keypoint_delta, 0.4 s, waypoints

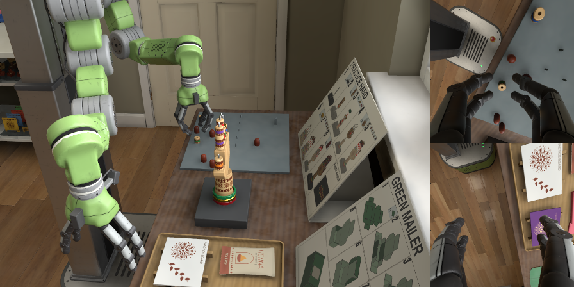R -251 636 639, 0 100 1, 94 0 -33, 126, tips 18 -74 147, 18 74 147, -18 74 147, -18 -74 147. L -98 712 1240, 0 100 0, 95 0 33, 33, tips 19 24 146, 18 -24 147, -18 -24 147, -18 24 147. Base. Camera 771, -2 53 85, 100 5 0

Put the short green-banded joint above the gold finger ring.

R500500500i500500500m500500500 L500502502496499499504499501t500500500i500500500m500500500r500500500
